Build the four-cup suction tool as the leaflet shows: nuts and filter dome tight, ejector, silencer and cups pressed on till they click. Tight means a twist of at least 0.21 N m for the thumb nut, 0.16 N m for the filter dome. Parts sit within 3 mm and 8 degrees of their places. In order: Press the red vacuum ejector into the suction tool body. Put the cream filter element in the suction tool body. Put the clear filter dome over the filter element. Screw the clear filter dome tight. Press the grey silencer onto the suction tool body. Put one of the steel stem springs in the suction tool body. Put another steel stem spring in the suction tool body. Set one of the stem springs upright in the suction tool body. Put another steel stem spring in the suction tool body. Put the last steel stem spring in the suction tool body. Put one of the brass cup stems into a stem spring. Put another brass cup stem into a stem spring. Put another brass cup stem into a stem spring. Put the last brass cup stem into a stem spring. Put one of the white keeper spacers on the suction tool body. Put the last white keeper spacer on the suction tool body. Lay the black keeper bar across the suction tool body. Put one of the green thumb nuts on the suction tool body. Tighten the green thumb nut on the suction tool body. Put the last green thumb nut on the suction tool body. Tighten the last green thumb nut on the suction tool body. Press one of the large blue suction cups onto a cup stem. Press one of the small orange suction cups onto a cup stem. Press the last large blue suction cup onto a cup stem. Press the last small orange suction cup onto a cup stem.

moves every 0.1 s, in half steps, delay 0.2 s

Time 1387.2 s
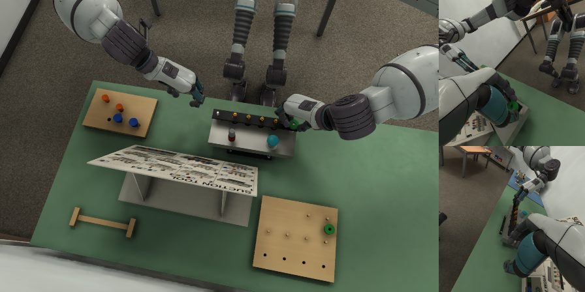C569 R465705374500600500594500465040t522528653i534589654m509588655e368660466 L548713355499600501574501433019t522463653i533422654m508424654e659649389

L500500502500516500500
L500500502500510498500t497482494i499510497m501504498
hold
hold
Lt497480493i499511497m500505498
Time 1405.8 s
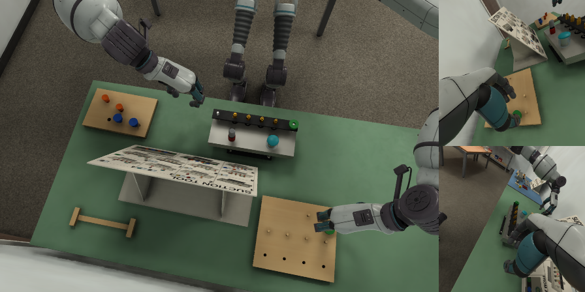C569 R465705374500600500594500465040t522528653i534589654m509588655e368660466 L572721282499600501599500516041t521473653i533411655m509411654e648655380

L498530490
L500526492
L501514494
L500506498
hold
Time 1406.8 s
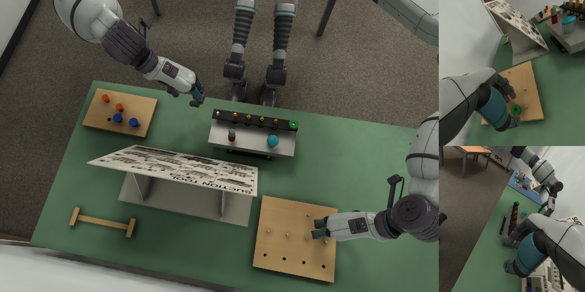C569 R465705374500600500594500465040t522528653i534589654m509588655e368660466 L571729279500600500599500516041t521473653i533411655m509411654e646659378

L502514502
L500516500
L500514500
L500512500
L500510500
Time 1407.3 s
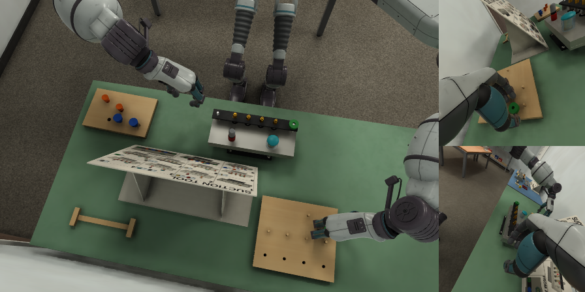C569 R465705374500600500594500465040t522528653i534589654m509588655e368660466 L572732279500600501599500516041t521473653i533411655m509411654e646660378

L500508500
L500506500
L500504500
hold
hold
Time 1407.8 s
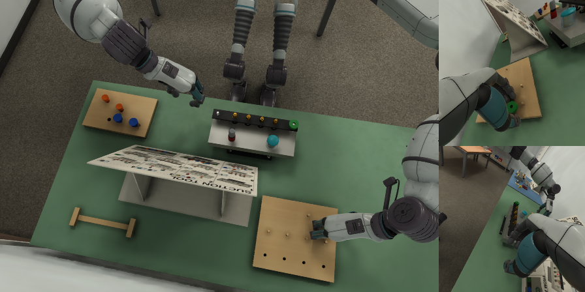C569 R465705375500600500594500465040t522528653i534589654m509588655e368660466 L572734279500600500599500516041t521473653i533411654m509411654e646661378

Lt500496500i500503500m500503500
Lt500494500i500504500m500504500
Lm500504500
Lt500495500i500505500m500504500
Lt500496500i500505500m500504500
Lt500496500m500504500
Lt500501500i500505500m500504500
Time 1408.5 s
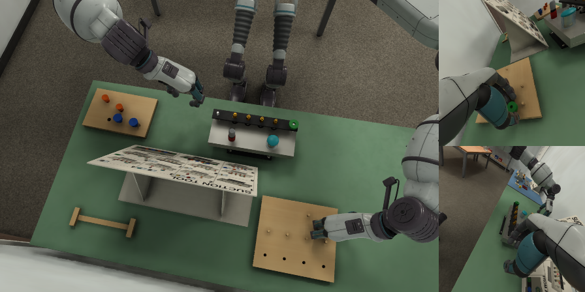C569 R465705375500600500594500465040t522528653i534589654m509588655e368660466 L571734279500600500599500516030t522467653i533415655m509416654e646661378

Li500505500m500504500
Li500505500m500504500
Li500506500m500504500
Li500506500m500505500
Li500506500m500499500
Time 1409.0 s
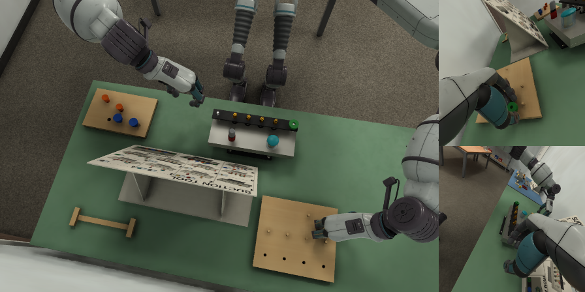C569 R465705375500600500594500465040t522528653i534589654m509588655e368660466 L571734279500600500599500516025t521467653i533421655m509422654e646661378

Li500507500
Li500507500
Lt500497500i500503499m500501500
Lt500492498i499503498m500504499
Lt501486497i499505497m500506498
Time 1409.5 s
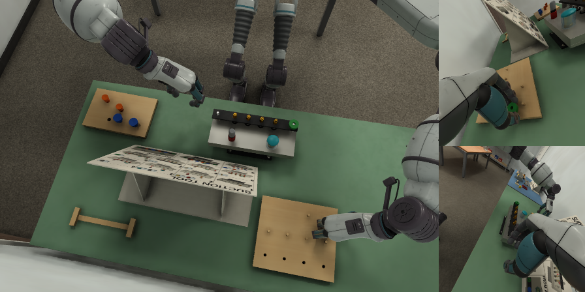C569 R465705375500600500594500465040t522528653i534589654m509588655e368660466 L571734279500600500599500516023t521469654i534428656m509422654e646661378

L502502500t502484496i498508497m500506498
hold
Lm499507498
hold
L500500500i499509497
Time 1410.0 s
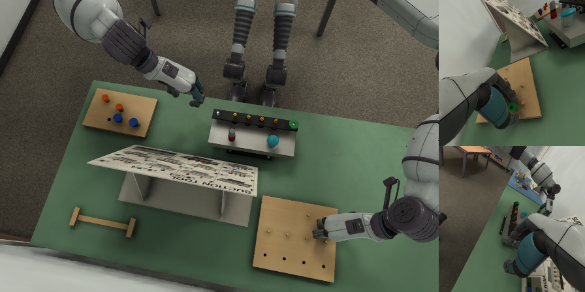C569 R465705374500600500594500465040t522528653i534589654m509588655e368660466 L572734279500600500599500516019t521465653i534428655m509423654e646661378

hold
hold
hold
hold
hold
